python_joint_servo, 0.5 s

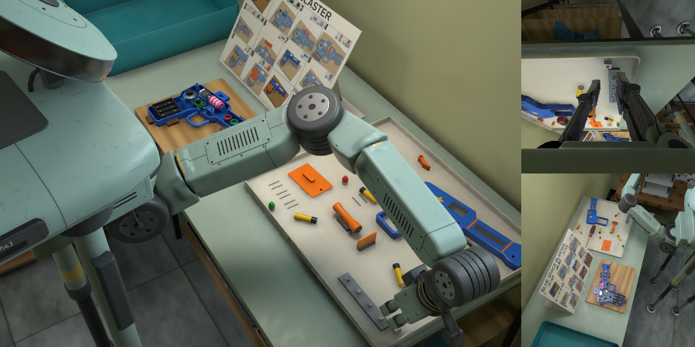R joints 21 111 98 85 67 108 -3, 495 -416 71, 7 39 -92, -98 18 0, 26. Torso joints 555. Base. Camera -41 -734 1004, 43 56 -71, 78 -62 -3
arm.servo_j([0.370, 1.942, 1.715, 1.480, 1.167, 1.881, -0.052])
arm.gripper.move(0.026)
torso.move(0.555)
base.move(0.000, 0.000, 0.000)

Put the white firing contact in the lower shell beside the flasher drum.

arm.servo_j([0.371, 1.911, 1.737, 1.505, 1.208, 1.847, -0.027])
